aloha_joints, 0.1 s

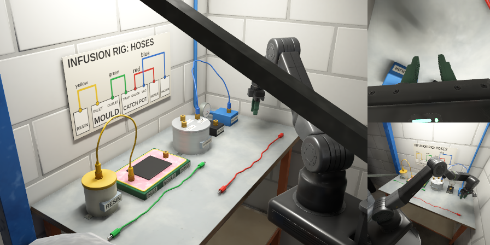R joints 25 63 43 5 73 -83, 671 -338 107, 4 6 -100, -83 55 0, 35. Torso joints 483. Base. Camera -464 939 782, 74 -54 -40, -60 -80 -1
[0.437, 1.099, 0.751, 0.080, 1.278, -1.443, 0.32, 0.483, 0.000, 0.000, 0.000]

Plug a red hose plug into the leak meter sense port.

[0.402, 1.046, 0.934, -0.135, 1.161, -1.533, 0.32, 0.483, 0.000, 0.000, 0.000]
